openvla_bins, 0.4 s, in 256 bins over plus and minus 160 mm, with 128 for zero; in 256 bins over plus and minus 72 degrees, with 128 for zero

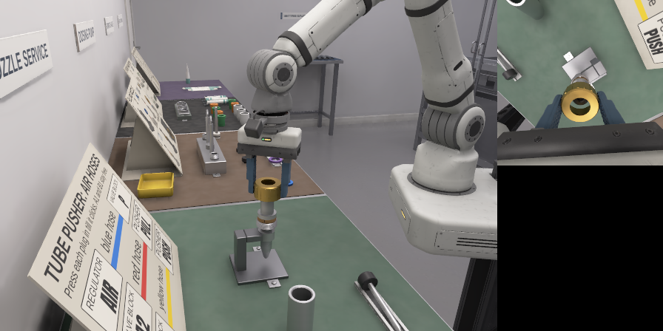R 38 44 766, -1 93 36, -96 -11 26, 53. Base. Camera 508, 0 -93 -37

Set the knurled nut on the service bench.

161 113 129 128 138 131 106 128 128 128
